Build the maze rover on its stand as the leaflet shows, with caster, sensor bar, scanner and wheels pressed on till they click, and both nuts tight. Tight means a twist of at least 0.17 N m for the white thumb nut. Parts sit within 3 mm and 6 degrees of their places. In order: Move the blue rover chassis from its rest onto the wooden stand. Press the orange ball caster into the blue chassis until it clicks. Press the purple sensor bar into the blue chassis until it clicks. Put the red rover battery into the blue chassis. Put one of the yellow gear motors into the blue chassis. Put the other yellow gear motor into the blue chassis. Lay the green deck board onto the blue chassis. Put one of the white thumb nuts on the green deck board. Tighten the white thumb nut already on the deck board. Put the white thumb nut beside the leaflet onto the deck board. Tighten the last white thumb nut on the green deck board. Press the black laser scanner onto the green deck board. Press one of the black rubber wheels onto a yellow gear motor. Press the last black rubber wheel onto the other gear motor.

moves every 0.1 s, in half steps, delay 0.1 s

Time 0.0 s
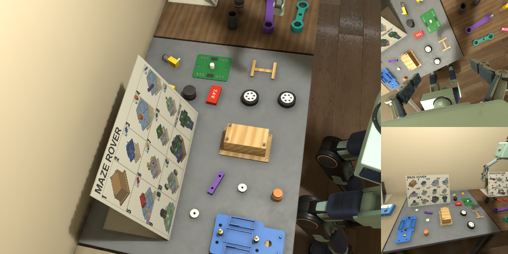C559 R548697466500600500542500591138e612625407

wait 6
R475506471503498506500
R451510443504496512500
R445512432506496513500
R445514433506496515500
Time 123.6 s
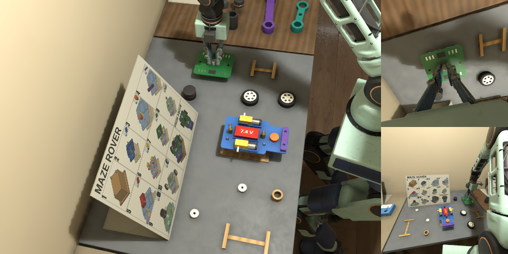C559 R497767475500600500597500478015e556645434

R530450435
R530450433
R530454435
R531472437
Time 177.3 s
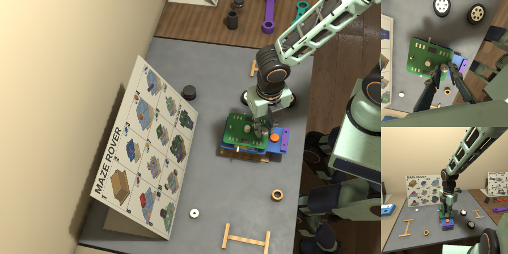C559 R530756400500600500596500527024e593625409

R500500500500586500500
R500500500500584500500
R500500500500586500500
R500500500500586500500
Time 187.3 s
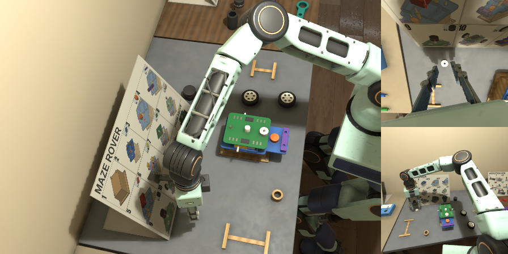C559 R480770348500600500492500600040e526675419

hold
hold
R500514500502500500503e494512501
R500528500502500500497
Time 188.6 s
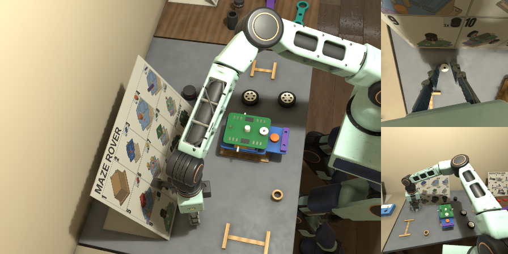C559 R480778348500600500491500600036e524679419

hold
hold
hold
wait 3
R502486500500496500500
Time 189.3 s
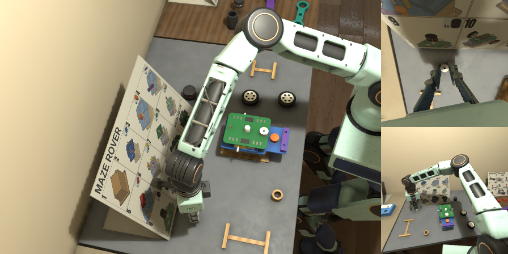C559 R480778348500600500491500600024e524679419

R502472502500492500500
R505468505500486500500
R507470509498480500500e509490519
R510466513500474500500
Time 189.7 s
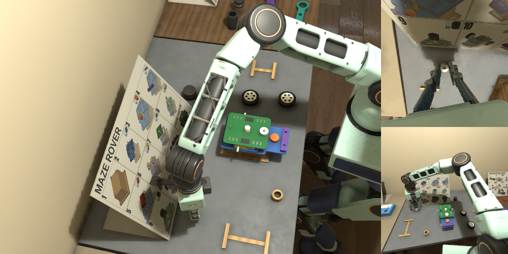C559 R481773349500600500483500599024e526676421

R513462516500468500500
R515458518500466500500
R514454522500466500500e514486528
R515456522502464498500
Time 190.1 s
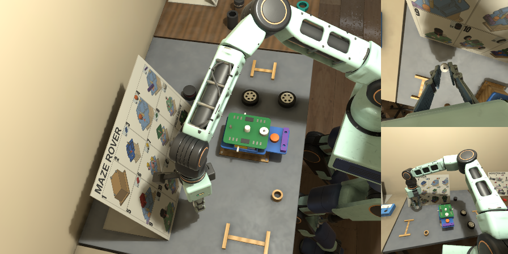C559 R484764353499600500460500592024e529672427

R515456520502464498500
R517454518500464500500
R515456520500464500500
R514468522500464498500e512496524
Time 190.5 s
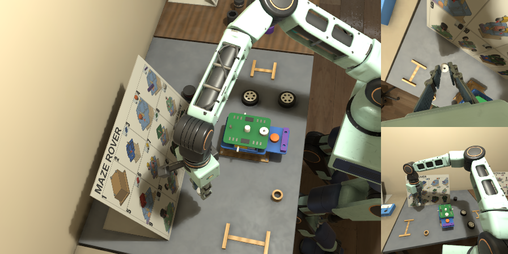C559 R487755357499600500439500579024e532669431

R512482524502464498500
R512488528502464500500
R515490530500464500500e511504533
R517494530500466500500
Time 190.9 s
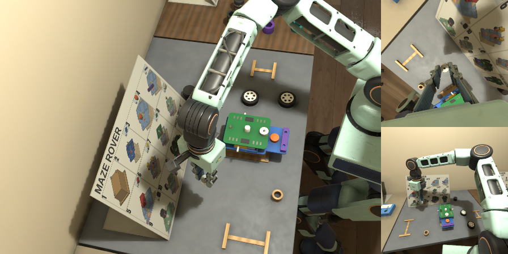C559 R490750363500600500419500559024e535668437

R517494530500464500500
R515494530500464498500
R513494532502466498500e511510531
R515494532502464500500
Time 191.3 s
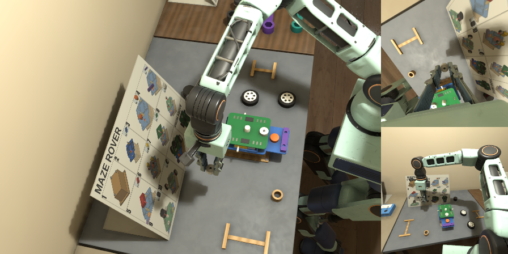C559 R493748370499600499406500535024e538668445

R515492532500464500500
R515490532500464500500
R515492532500464498500e513512530
R515492530502464498500
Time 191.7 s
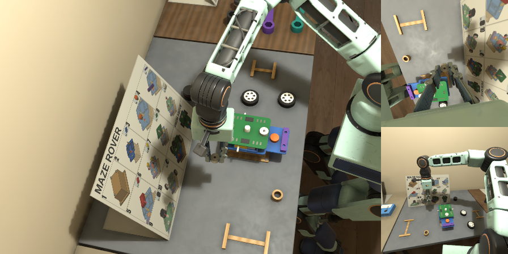C559 R496747377499600499400499507024e542670452

R513492530500466500500
R515492532500464500500
R515494532500464500500e514516528
R513494530502464500500
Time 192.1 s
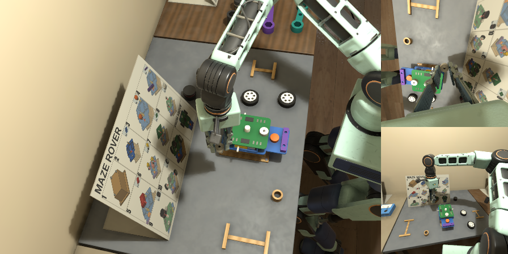C559 R500745385500600499403499476024e547673461

R513494530502464500500
R514492528500464498500
R515494530500464498500e514518528
R513494532500464500500
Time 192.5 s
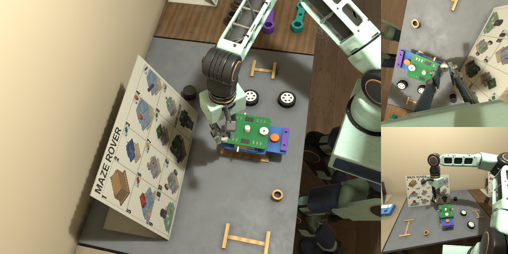C559 R503743392500600499413500451024e550676467

R513496532502464500500
R513500530502464500500e516520524
R509504531500466500500
R509504531500466500500
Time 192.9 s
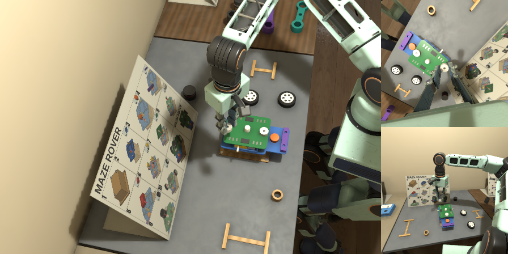C559 R505743399500600500430500428024e554681472

R510502527502468500500
R508502523502472500500
R505504519500478498500e506520513
R504504514500484498500
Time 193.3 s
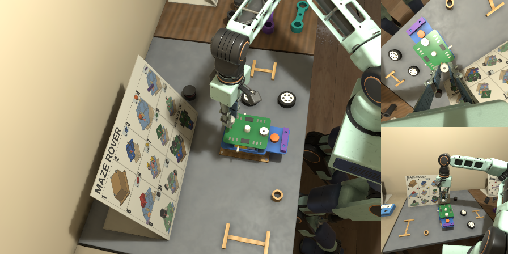C559 R507743404500600500447500415024e557683475

R503502508500488500500
R503500504
hold
hold
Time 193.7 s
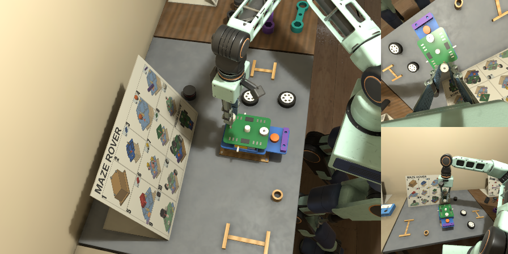C559 R508744406500600500455500411024e558685477

hold
R498506498500496500500
R498512498500492500500
R500516498500492500500
R502516498500492500500
